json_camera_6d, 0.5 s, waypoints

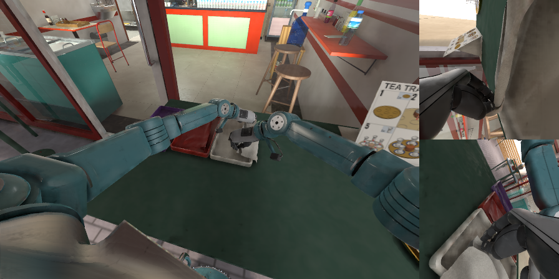R 116 29 623, 5 42 91, -97 -21 15, 0, tips 15 45 122, 23 53 125, 2 54 126. L 176 -94 749, 21 1 98, -97 -8 21, 0, tips 12 -48 121, 22 -56 125, 4 -59 126. Base. Head 28 46. Camera 533, 0 -69 -72
{"right": {"position": [0.116, 0.029, 0.623], "rotation": [-0.255, 0.884, -0.391, -0.966, -0.211, 0.152], "gripper": 0.000, "thumb": [0.015, 0.045, 0.122], "index": [0.023, 0.053, 0.125], "middle": [0.002, 0.054, 0.126]}, "left": {"position": [0.176, -0.094, 0.749], "rotation": [-0.081, 0.997, 0.008, -0.974, -0.081, 0.210], "gripper": 0.000, "thumb": [0.012, -0.048, 0.121], "index": [0.022, -0.056, 0.125], "middle": [0.004, -0.059, 0.126]}, "base": [0.000, 0.000, 0.000], "head": [0.489, 0.804]}

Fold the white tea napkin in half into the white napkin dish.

{"right": {"position": [0.083, 0.034, 0.640], "rotation": [-0.254, 0.898, -0.358, -0.966, -0.216, 0.144], "gripper": 0.000, "thumb": [0.019, 0.070, 0.109], "index": [0.019, 0.033, 0.115], "middle": [0.004, 0.043, 0.119]}, "left": {"position": [0.149, -0.090, 0.764], "rotation": [-0.054, 0.997, -0.050, -0.976, -0.042, 0.215], "gripper": 0.000, "thumb": [0.019, -0.068, 0.110], "index": [0.019, -0.037, 0.117], "middle": [0.005, -0.048, 0.120]}, "base": [0.000, 0.001, 0.000], "head": [0.490, 0.804]}
